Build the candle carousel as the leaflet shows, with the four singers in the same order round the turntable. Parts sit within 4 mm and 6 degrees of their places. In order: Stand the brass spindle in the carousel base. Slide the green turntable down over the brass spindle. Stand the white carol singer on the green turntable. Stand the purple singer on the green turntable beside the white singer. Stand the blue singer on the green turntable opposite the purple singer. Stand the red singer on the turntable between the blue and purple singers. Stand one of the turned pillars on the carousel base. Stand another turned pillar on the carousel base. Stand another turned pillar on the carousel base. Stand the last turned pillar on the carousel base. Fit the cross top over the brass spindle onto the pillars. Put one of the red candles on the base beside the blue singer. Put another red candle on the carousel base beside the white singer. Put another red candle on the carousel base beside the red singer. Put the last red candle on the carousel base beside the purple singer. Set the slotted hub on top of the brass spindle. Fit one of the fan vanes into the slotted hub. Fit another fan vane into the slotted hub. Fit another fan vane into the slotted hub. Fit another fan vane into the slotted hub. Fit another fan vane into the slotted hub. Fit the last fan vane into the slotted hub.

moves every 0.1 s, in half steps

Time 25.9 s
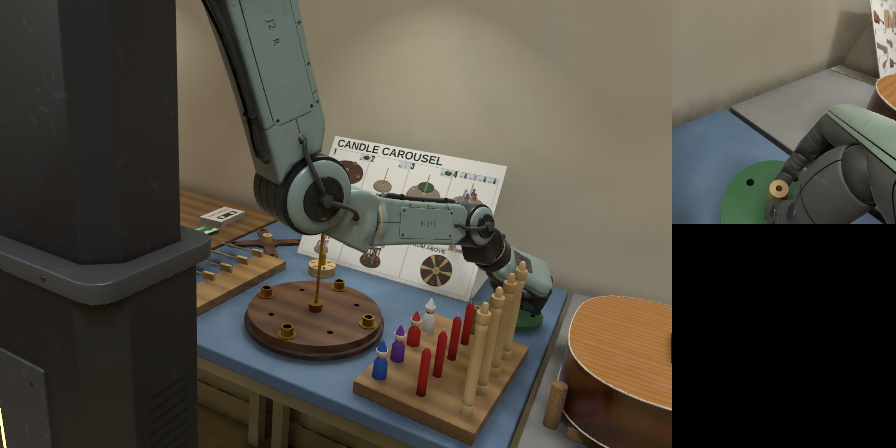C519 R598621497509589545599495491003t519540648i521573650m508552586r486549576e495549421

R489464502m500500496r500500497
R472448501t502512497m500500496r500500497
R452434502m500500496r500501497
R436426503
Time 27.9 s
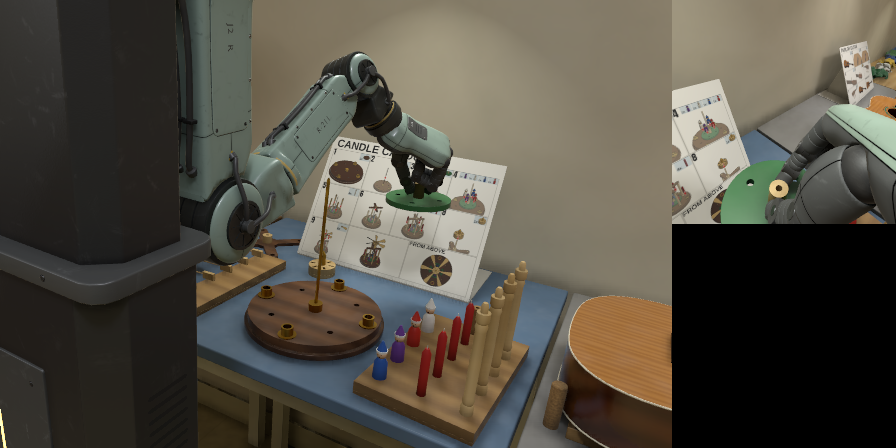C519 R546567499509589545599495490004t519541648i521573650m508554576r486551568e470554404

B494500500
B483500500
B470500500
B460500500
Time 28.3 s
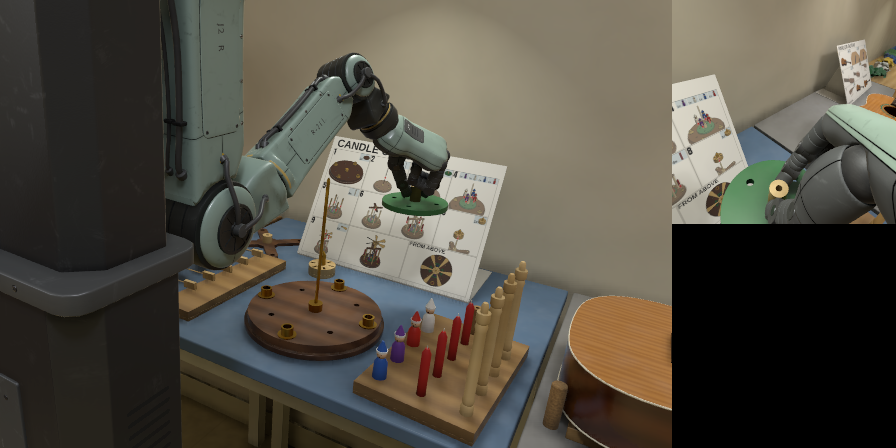C519 R543567494509589544599495490004t519541648i521573650m508554576r486551568e467554398

B452500500
B448500501
B448500501
B451500500
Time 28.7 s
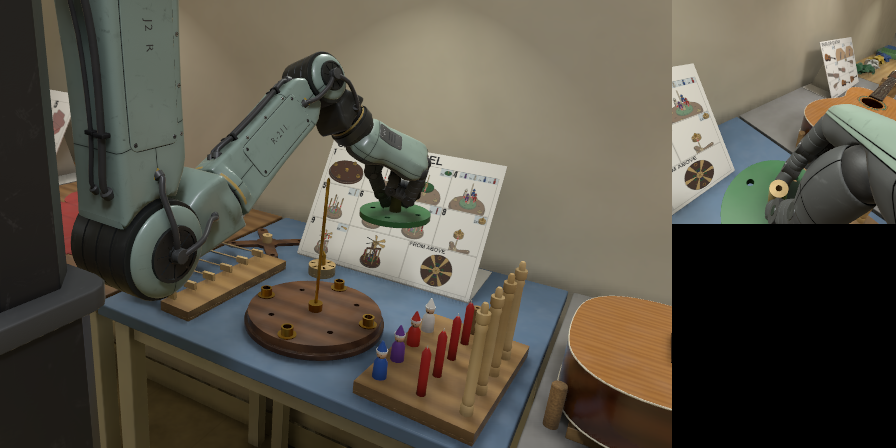C519 R531567473509589545599495490004t519541648i521573650m508554576r486551568e456554378

B457500500
B466500500
B479500500
B492500500
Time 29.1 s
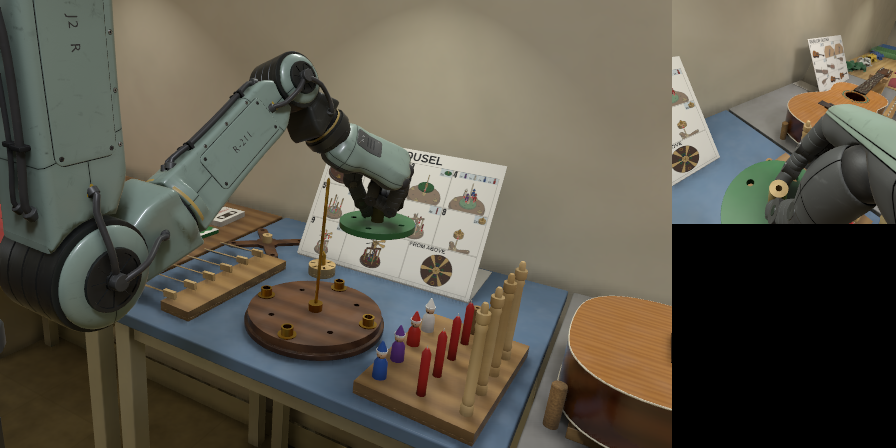C519 R523566459509589545599495490004t519541648i521573650m508554576r486551568e449554365

hold
hold
hold
Rt503512497
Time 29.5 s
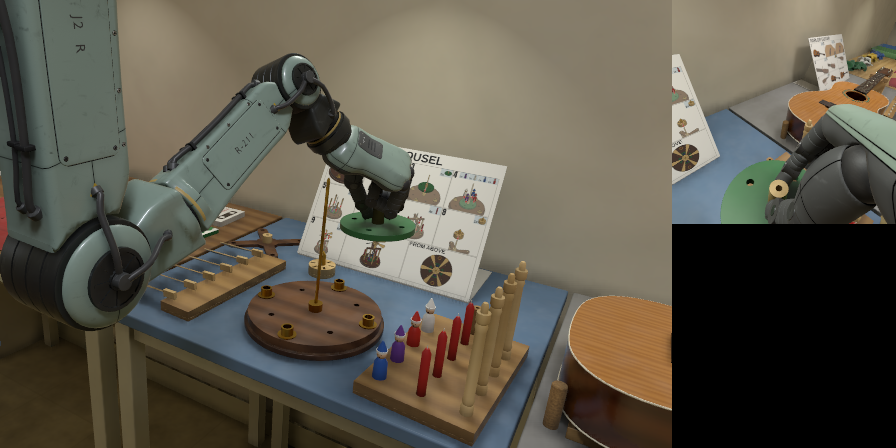C519 R524567461509589545599495490004t519541648i521573650m508554576r486551568e449554365

hold
hold
hold
hold
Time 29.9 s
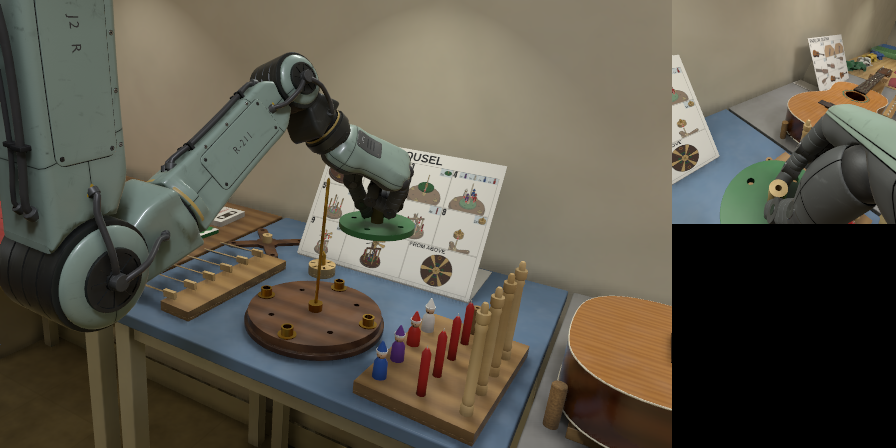C519 R524567460509589545599495490004t520541649i521573650m508554576r486551568e449554365

hold
R486486497
R473472498
R457456499
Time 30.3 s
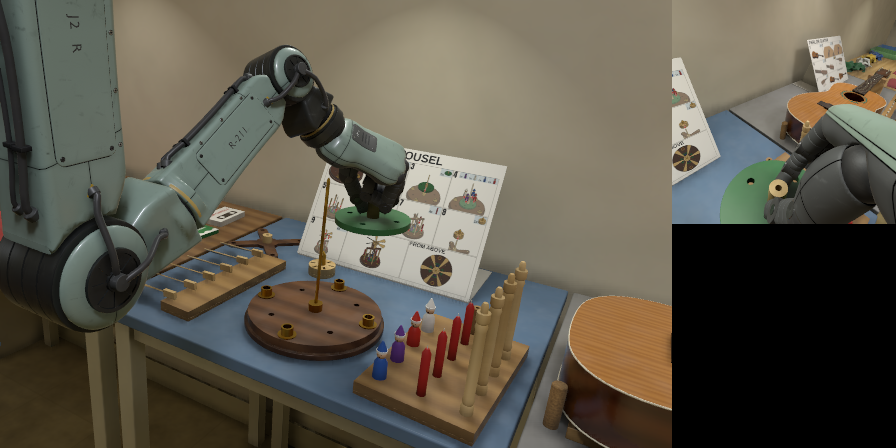C519 R521564460509589545599495490004t520541649i521573650m508554576r486551568e449554364

R445446499
R443446500
R450454503
R462466507
